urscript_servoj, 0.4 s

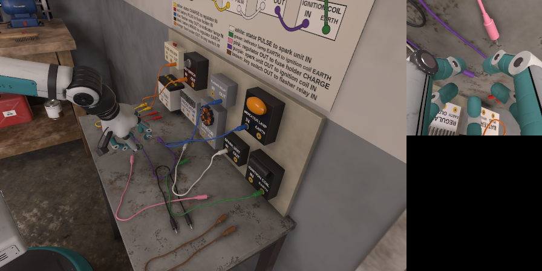R joints 26 -9 115 22 51 -102, 527 -145 76, 49 9 -87, 34 90 29, 42, tips 0 -29 147, 28 -9 147, 17 24 147, -17 23 146, -27 -9 146. Torso joints 347. Base. Camera 216 -711 553, 59 55 -59, 71 -70 5
servoj([0.4552, -0.1556, 2.0077, 0.3926, 0.8977, -1.7876])
rq_move(187)
set_thumb([0.000, -0.029, 0.147])
set_index([0.028, -0.009, 0.147])
set_middle([0.017, 0.024, 0.147])
set_ring([-0.017, 0.023, 0.146])
set_little([-0.027, -0.009, 0.146])
set_torso([0.347])
set_base([0.000, 0.000, 0.0000])

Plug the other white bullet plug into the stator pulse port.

servoj([0.4458, -0.1468, 1.9746, 0.3861, 0.9204, -1.4710])
set_index([0.027, -0.009, 0.146])
set_middle([0.018, 0.024, 0.146])
set_ring([-0.017, 0.023, 0.147])
set_base([0.000, 0.000, -0.0001])
